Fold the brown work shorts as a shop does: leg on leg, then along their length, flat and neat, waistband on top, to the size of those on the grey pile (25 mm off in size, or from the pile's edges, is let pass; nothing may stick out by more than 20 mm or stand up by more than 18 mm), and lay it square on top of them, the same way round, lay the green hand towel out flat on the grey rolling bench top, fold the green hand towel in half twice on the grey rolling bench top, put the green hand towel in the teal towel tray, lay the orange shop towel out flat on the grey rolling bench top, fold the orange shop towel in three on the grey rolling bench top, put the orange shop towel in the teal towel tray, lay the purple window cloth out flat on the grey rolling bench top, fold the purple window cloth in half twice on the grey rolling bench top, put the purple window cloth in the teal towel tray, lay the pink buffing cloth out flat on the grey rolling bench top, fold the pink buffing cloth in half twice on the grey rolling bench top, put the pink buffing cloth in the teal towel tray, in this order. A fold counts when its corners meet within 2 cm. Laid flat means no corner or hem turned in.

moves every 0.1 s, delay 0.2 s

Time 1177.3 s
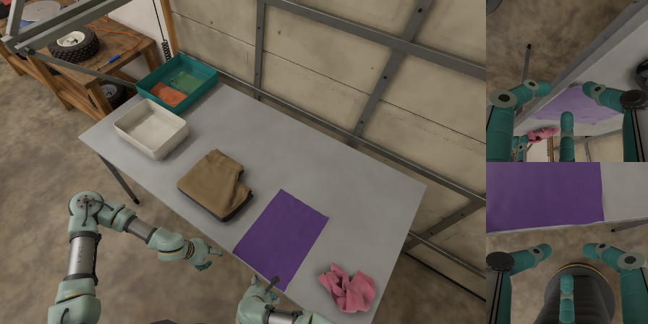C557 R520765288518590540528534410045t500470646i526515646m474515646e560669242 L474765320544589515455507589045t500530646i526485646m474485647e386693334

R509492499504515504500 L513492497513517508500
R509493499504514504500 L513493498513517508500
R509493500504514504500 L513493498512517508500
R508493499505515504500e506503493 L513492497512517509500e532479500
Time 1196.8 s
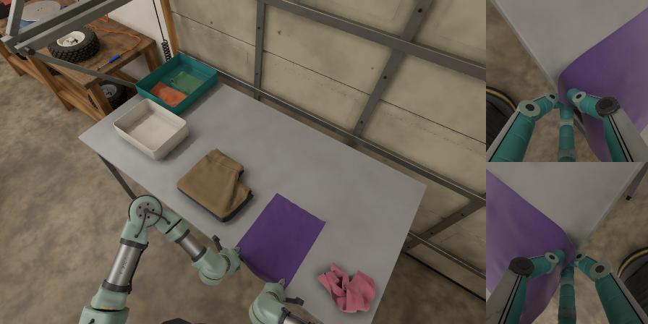C557 R536780294528587540450549429000t500488648i504503649m495503649e569699231 L496779323527588540551452571001t500508648i501494646m491495648e428691330

R515471520496500503500 L512473517496500502500
R515471521496500503500 L512472519496500503500
R514471521496500503500 L513472520496500503500
R513472521496500503500 L515473521496500503500
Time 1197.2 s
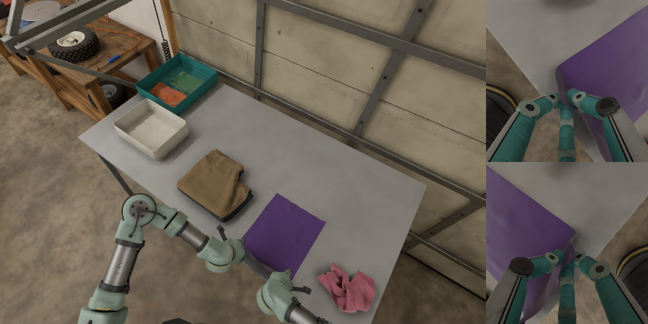C557 R541769301525590535448543426000t500488648i504503649m495503649e569693229 L500769329525590536552456573001t500508648i501494646m491495648e425685329

R514474521496500503500 L516474521496500503500
R514476521495500503500 L517474522495500503500
R515477520495500504500 L516475522495500504500
R515476520495500504500 L516476522495500504500
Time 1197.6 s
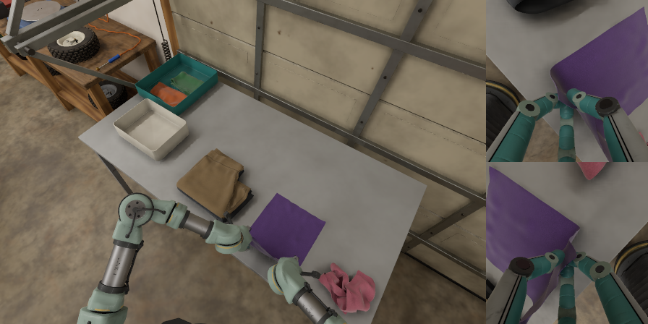C557 R546760308522593531447538424000t500488648i504503649m495503649e567689230 L505761336522592531554462575001t500508648i501494646m491495648e426683327

R516475521495500504500 L516476522495500504500
R516474521495500504500 L517476523495500504500
R516476520495500503500 L517477522495500504500
R515479518495500503500 L515480519495500503500
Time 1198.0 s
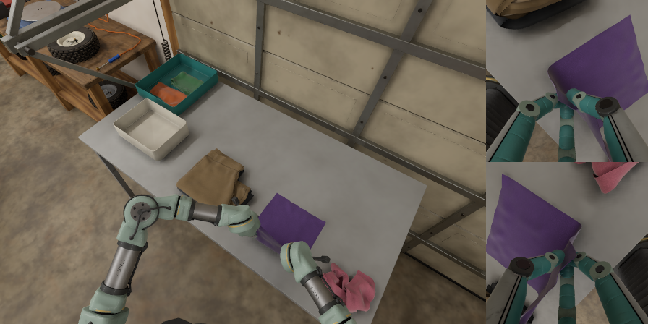C557 R552751317517596523445529422000t500488648i504503649m495503649e561686236 L511752346516596524555471578001t500508648i501494646m491495648e434681325

R512485515496500502500 L511484515496500503500
R508488511497500502500 L507488511
R503493505 L504493506499500501500
L501496501
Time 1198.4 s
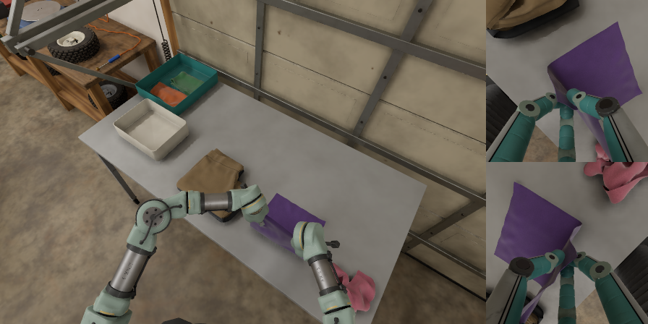C557 R557745324513598517444522420000t500488648i504502649m495503649e555685243 L517745353512598517557479580001t500508648i501494646m491495648e442681321

hold
hold
hold
hold
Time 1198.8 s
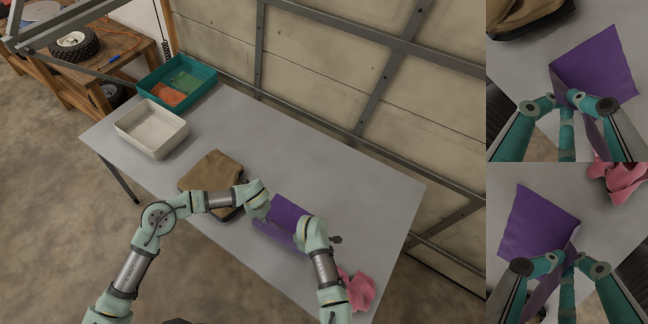C557 R558744325512598516444520420000t500488648i504502649m495503649e554685244 L517744354512598517557479580001t500508648i501494646m491495648e443682321

hold
hold
L498499499
hold
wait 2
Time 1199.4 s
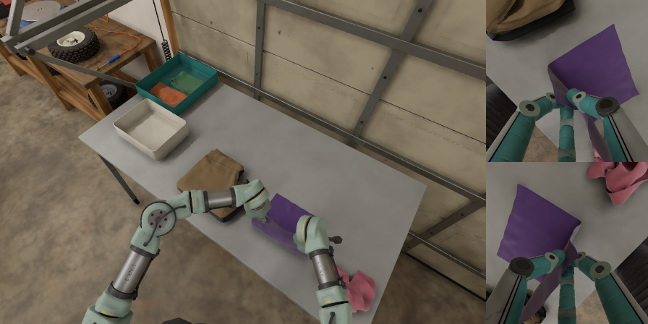C557 R558744325512598517444521420000t500488648i504502649m495503649e554685244 L517744354512598517557479580001t500508648i501494646m491495648e443682321

hold
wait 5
L499498498
R498499497 L498498497 B501500500
R497499496 L497498496 B503500500
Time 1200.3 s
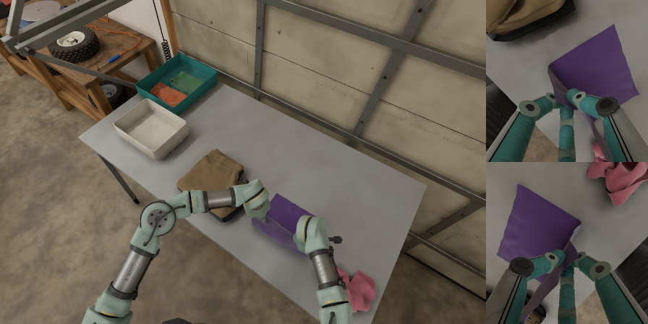C557 R558744325512598517444521420000t500488648i504502649m495503649e554685244 L517744354512598517557479580001t500508648i501494646m491495648e443682321

R497498495 L497499496 B504500500
R497499495 L497500495 B505500500
R496499494 L496500494 B505500500
R495499493 L494498492 B506500500
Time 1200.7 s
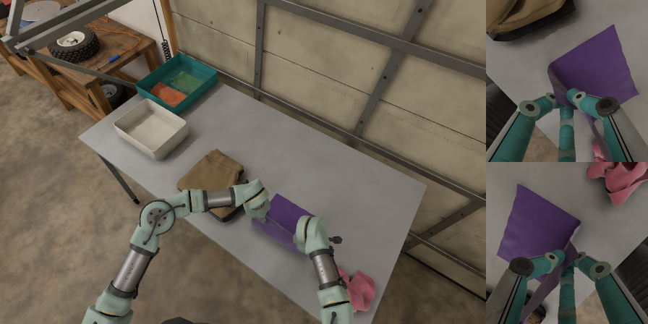C557 R558744325512598517444521420000t500488648i504502649m495503649e555685244 L517744354512598517557479580001t500508648i501494646m491495648e442681323

R494498492 L494498492 B508500500
R494498491 L493498491 B509501500
R494499490 L494499491 B510501500
R493499489 L493499490 B510500500
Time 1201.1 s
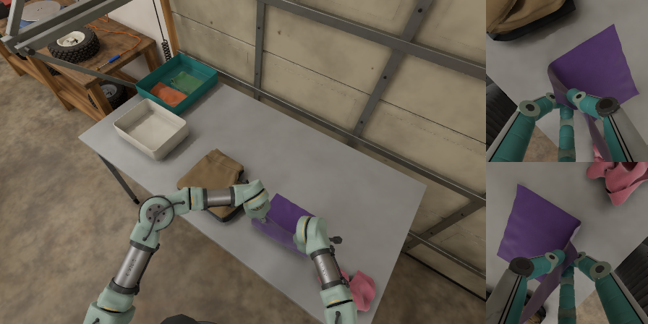C557 R558743325512598517444521420000t500488648i504502649m495503649e559684244 L517744354512598517557479580001t500508648i501494646m491495648e442680326

R491498488 L492498488 B511500501
R492498487 L491499486 B512500501
R491499486 L491499486 B513500500
R490499487 L491499487 B514500500
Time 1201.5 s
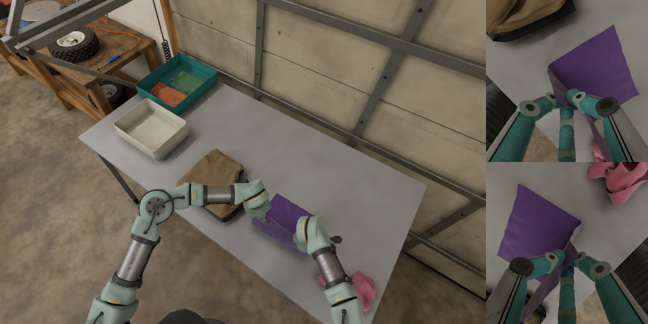C557 R558744325512598517444521420000t500488648i504502649m495503649e563683245 L517744354512598517556479580001t500508648i501494646m491495648e441678330

R491499486 L491499486e494495498 B514501500
R490498485 L490498485 B515501500
R489499484 L488499484 B515500500
R489498483 L489498484 B516500501
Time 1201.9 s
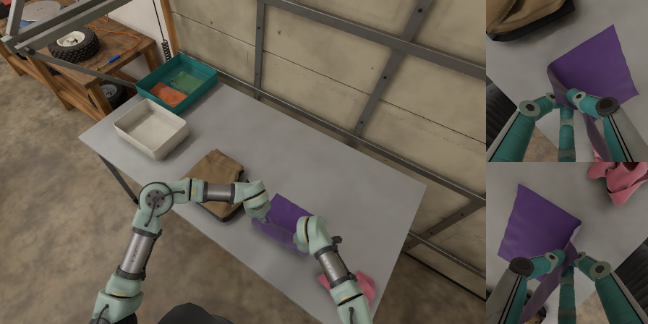C557 R558744325512598517444521420000t500488648i504502649m495503649e567682246 L517744354512598517556479580001t500508648i501494646m491495648e440677333

R490499483e503495493 L489499484 B516500501
R489499483 L489499483 B517500500
R488499483 L488499483 B518500500
R488499482 L488498482 B518501500
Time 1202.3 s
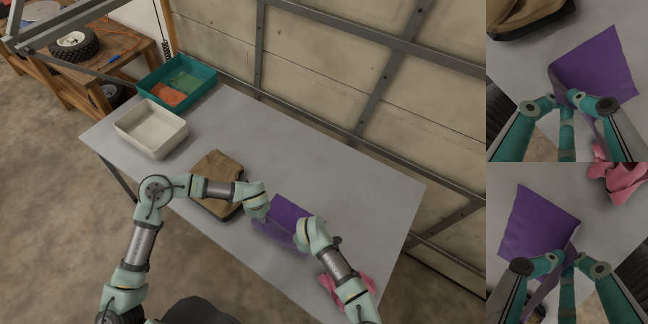C557 R558744324512598517444521420000t500488648i504502649m495503649e574679248 L517744354512598517556479580001t500508648i501494646m491495648e440674340

R488499483 L488499483 B518501500
R487499482500501500500 L487499482 B518501500
R487498482 L487499482 B518500501
R488499481 L488499482 B518500501
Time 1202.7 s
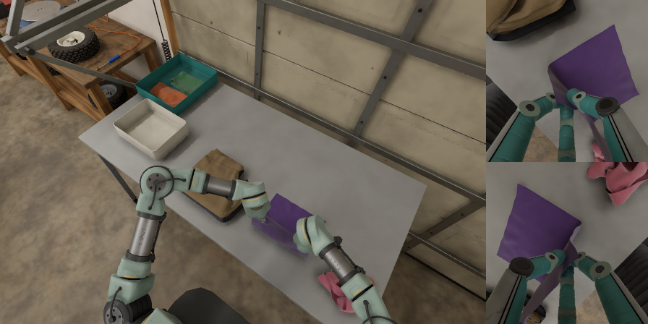C557 R558744325512598517444521420000t500488648i504502649m495503649e580678251 L517744354512598517556479580001t500508648i501494646m492495648e440672346

R488499482 L488498482 B519500500
R488499482 L488498481 B519501500
R488499483 L488499482 B518501500
R487499482 L488499482 B518500500
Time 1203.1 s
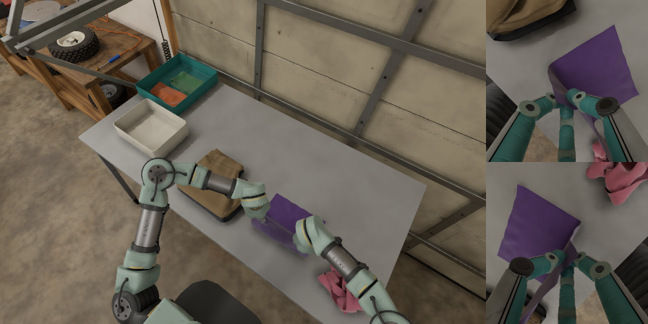C557 R558744325512598517443521420000t500488648i504502649m495503649e586677254 L517744354512598517556479580001t500508648i501494646m492495648e441671352

R487498482 L488499482500501500500 B518500500
R489498482 L489498482 B517500501
R489499483 L489499483 B517501501
R488499483 L488499484 B517500500
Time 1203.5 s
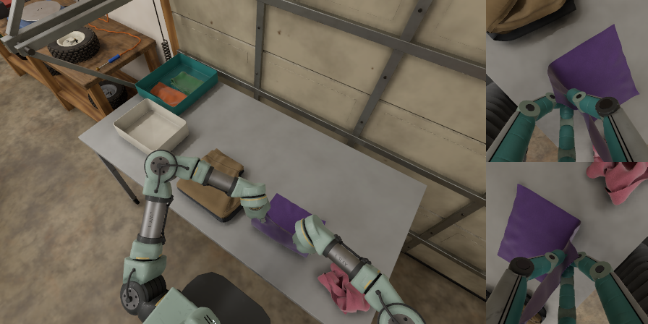C557 R558744324512598517443521420000t500488648i504502649m495503649e591676258 L517744353512598517557479580001t500508648i501494646m491495648e443669358

R488499484 L488499484 B516500500
R490499484 L489499485 B515500500
R490499484 L490498484 B515501500
R490498485 L490499485 B515501500
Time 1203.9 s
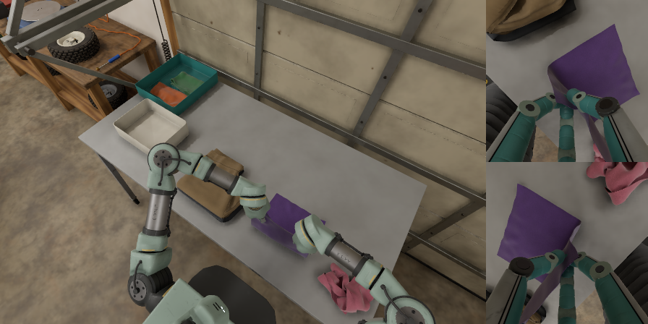C557 R557744324512598517444521420000t500488648i504502649m495503649e595675261 L517744353512598517557479580001t500508648i501494646m492495648e444668363

R490499487 L491499486 B514500501
R491499487 L491499487 B513500501
R492499487 L492499487 B513500500
R492498487 L492499488 B512501500
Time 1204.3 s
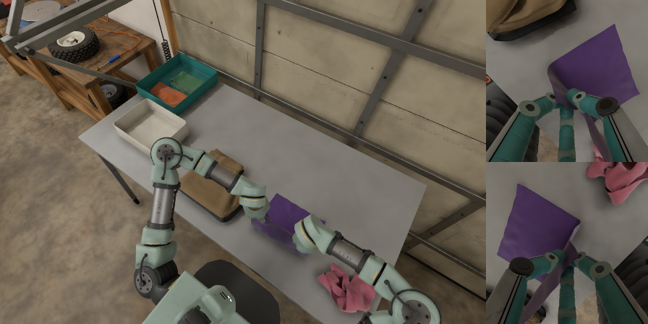C557 R557744324512598517444521420000t500488648i504502649m495503649e599675265 L517744353512598517557479580001t500508648i501494646m492495648e446667367

R492498489 L492499489 B511500500
R493499490 L492499490 B510500500
R493499491 L493499490 B509500500
R495499491 L495499491 B508501500
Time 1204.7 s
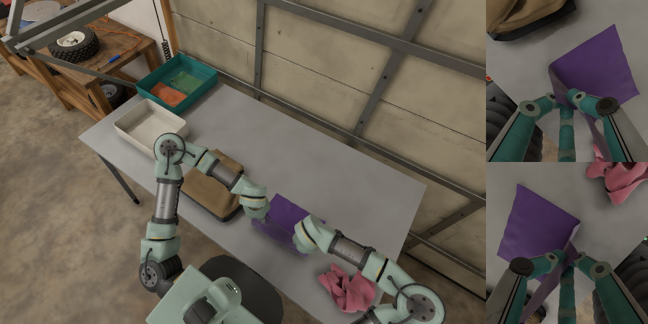C557 R557743324512598517444521420000t500488648i504502649m495503649e601674268 L517744353512598517557479580001t500508648i501494646m492495648e448667371

R494499492 L495498493 B507500500
R495499493 L495498494 B506500500
R496499494 L496499494e501497498 B505500500
R497499495 L497499494 B504500500
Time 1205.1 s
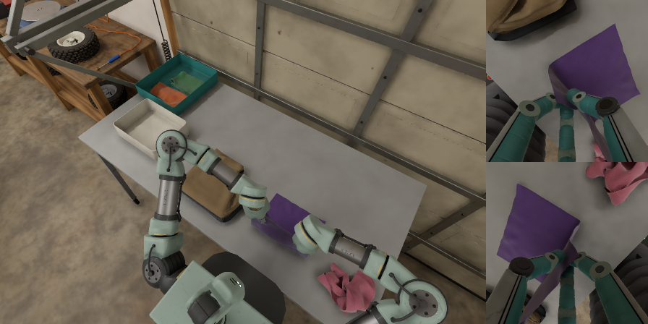C557 R557744324512598517444521420000t500488648i504502649m495503649e603674270 L517744353512598517557479580001t500508648i501494646m492495648e449666373

hold
R498499497 L498499497 B502500500
hold
hold
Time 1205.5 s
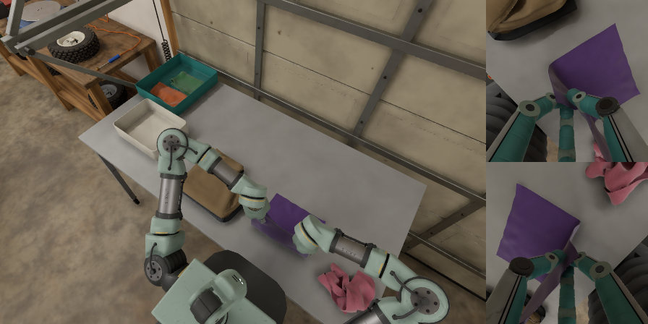C557 R557744324512598517443521420000t500488648i504502649m495503649e604674271 L517744353512598517557479580001t500508648i501494646m492495648e450665373

hold
hold
hold
hold
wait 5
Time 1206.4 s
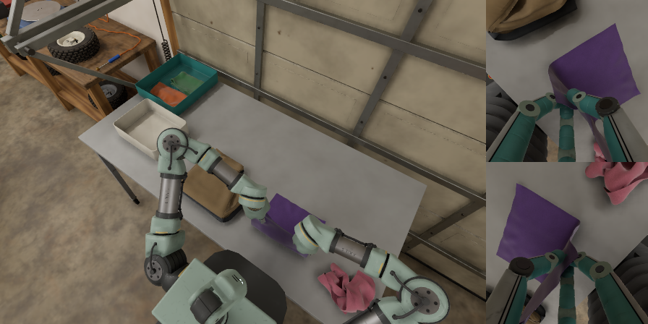C557 R557744324512598517443521420000t500488648i504502649m495503649e604674271 L517744353512598517557479580001t500508648i501494646m492495648e450665373

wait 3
R500499500 L500499500
R502499503499500501500 L502499504499500501500
R506499508497500502500 L506500508497500502500
R511500514495500504500 L511501514495500503500
R515502520494500505500 L516502519493500504500
R518504524492500506500 L518503523492500506500
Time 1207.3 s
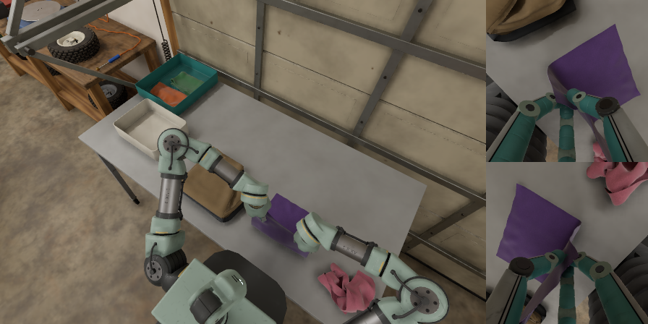C557 R559744326510599514443517420000t500488648i504502649m495503649e604675272 L518744356510599514557483580001t500508648i501494646m492495648e451667374

R519506526491500506500 L519505525491500507500
R520508527491500507500 L519507527491500507500
R520511526491500507500 L517510527491500507500
R519515523491500506500 L516513526491500506500
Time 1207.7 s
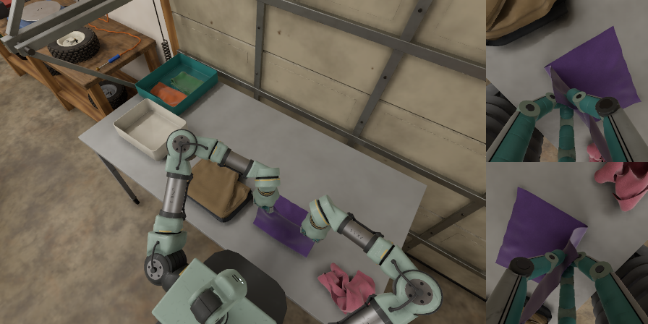C557 R566746336502600503442503418000t500488648i504502649m495503649e604679277 L525746365502600503558497581001t500508648i501494646m492495648e457672376

R517518521492500506500 L516516523492500506500
R516520520492500506500 L516520522492500506500
R515522519492500506500 L516522520492500506500
R514524520492500505500 L515524519492500506500
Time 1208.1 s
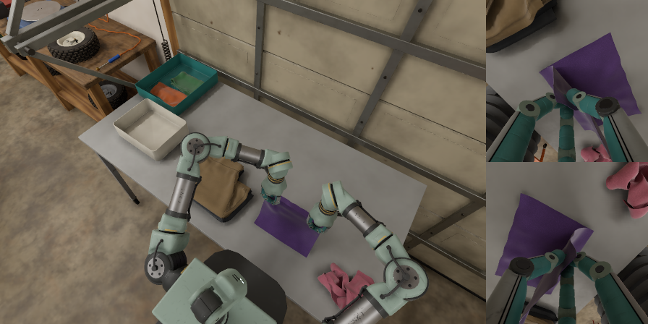C557 R572752343494600492442491419000t500488648i504502649m495503649e602683282 L530751373494600492558509581001t500508648i501494646m492495648e463676378

R513524520493500505500 L514525519493500505500
R513525518493500505500 L513525518493500505500
R511526515493500505500 L511526517493500505500
R509526513494500505500 L509526514494500505500
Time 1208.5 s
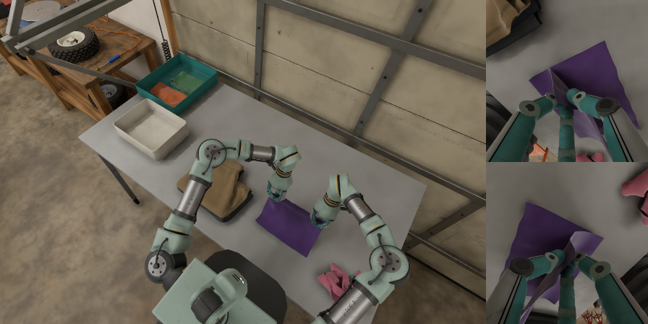C557 R578762351486597481444477421000t500488648i504502649m495503649e598693294 L536762381486597481556524579000t500508648i501494646m492495648e477688378

R508524511495500504500 L508525511495500504500
R506519508496500503500 L506521507496500503500
R504515504497500502500 L504515504497500502500
R501508501 L502508501
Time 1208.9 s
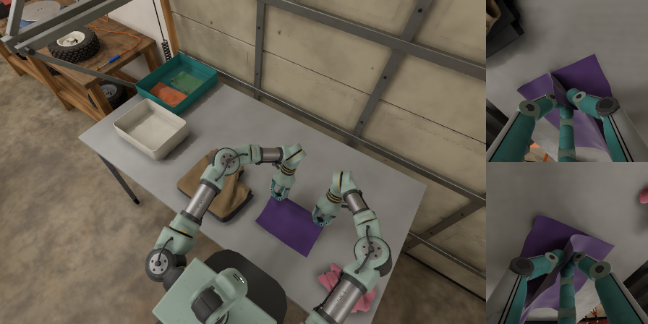C557 R581771356481594473445467423000t500488648i504502649m495503649e592701302 L540771386481594473555533577000t500508648i501494646m492495648e486698376

L500502500
hold
hold
hold
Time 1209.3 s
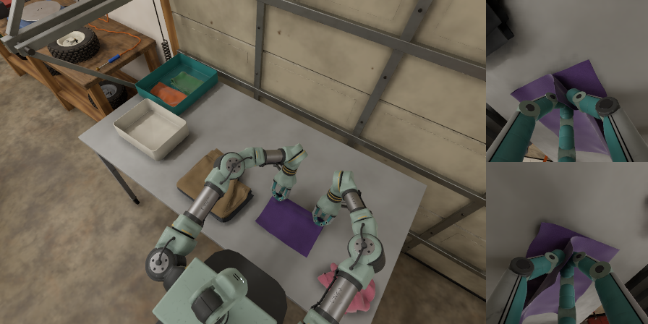C557 R581773357480594472446466423000t500488648i504502649m495503649e591703303 L541774386480594472555534576000t500508648i501494646m492495648e488700376

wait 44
R500500500 L500500500
R501502501499500500500 L501502501499500500500
R502504502 L502504502499500501500
R503506503498500501500 L503506503498500501500
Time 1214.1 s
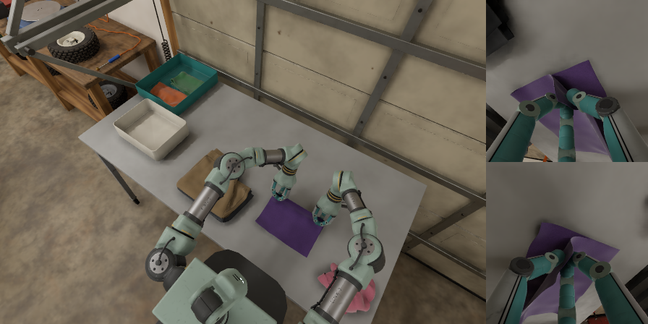C557 R581774357480594472446466423000t500488648i504502649m495503649e591704304 L541774387480594472555534577000t500508648i501494646m492495648e489701376

R504507504 L503507504499500502500
R504508504498500502500 L503508504498500501500
R504508504 L503508503499500501500
R503508503499500501500 L503507503499500501500
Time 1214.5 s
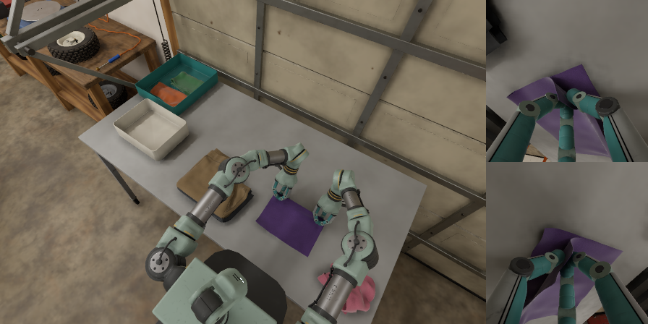C557 R583777359479593470446463424000t500488648i504502649m495503649e587707307 L542777389478593470554537576000t500508648i501494646m492495648e494705373

R502506502499500500500 L502506501499500501500
R501504500 L501504500
R500501499
R498500498500500500500
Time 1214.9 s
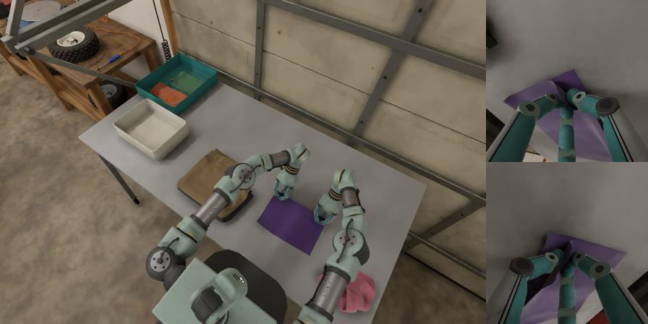C557 R585779361478592468447461425000t500488648i504502649m495503649e583711311 L544779390478592468553539575000t500508648i501494646m492495648e498710371

hold
hold
R499499497
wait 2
R498499496 L497499498
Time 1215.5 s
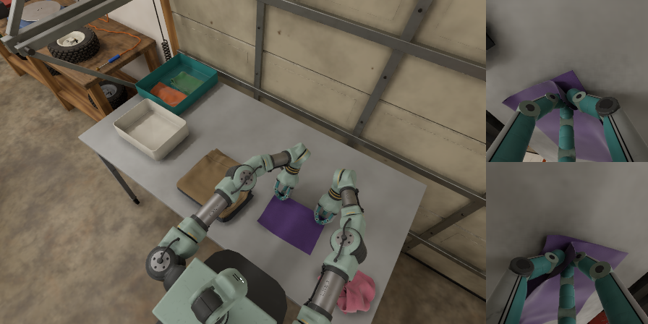C557 R585780361477592468447461425000t500488648i504502649m495503649e583712311 L544780390477592468553539575000t500508648i501494646m492495648e499710371

R499499495 L496499497
hold
hold
R498499497
hold
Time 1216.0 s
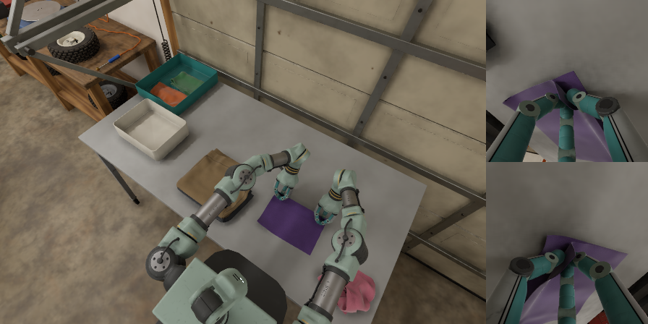C557 R585780360478592468447461425000t500488648i504502649m495503649e583711311 L544780390477592468553539575000t500508648i501494646m492495648e498710371

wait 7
Li491509493
R499498498501500499500t500508496i488493492m513493492 L498497498501500499500t500491495i495507495m511507493
R499497498502500499500t500497498i503502497m498501497 L499496499502500499500t500504498i507500499m499500497
R500495499503500498500t500485499i517510498m484510498 L499495500503500498500t500518499i520492501m486492499
R500494501504500498500t500483499i521513498m480512498 L500495501503500498500t500521499i524490501m482490499e496501502
R501494502504500497500t500485500i520512500m481511500 L500495502504500497500t500518500i520491502
